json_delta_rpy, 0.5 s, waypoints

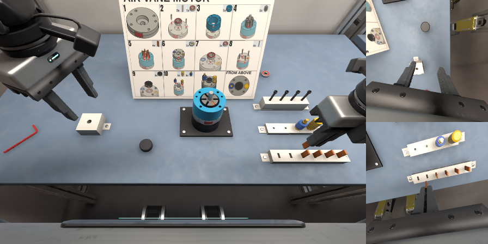R 269 -291 118, 0 1 -100, 0 -100 -1, 3. L 313 199 193, 0 0 -100, -93 36 0, 50. Base. Head 0 57. Camera 110 0 439, 54 0 -84, 0 -100 0

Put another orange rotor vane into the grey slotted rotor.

{"right": {"position": {"x": 26.1, "y": 54.9, "z": 61.2}, "rotation": {"roll": -0.5, "pitch": 0.1, "yaw": -7.4}, "grip": 0.00}, "base": {"forward": 0.1, "left": 0.1, "turn_left": 0.0}, "head": {"pan": 0.0, "tilt": -0.1}}
